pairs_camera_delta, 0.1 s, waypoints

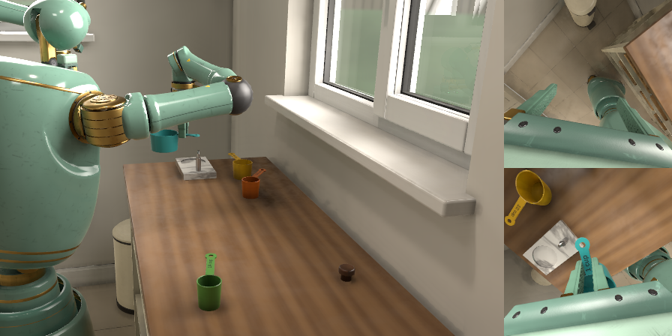R -205 -105 1572, -3 95 30, -15 29 -94, 15. L -606 -245 1689, -3 95 30, 80 21 -57, 110. Base. Camera 541, 3 -95 -30

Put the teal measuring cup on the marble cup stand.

R: position x=+8 y=-7 z=+22 rotation rx=-0.2 ry=+12.8 rz=+3.6 grip=-6 | L: position x=+0 y=+0 z=+0 | base forward=+0 left=+0 turn_left=+0.0
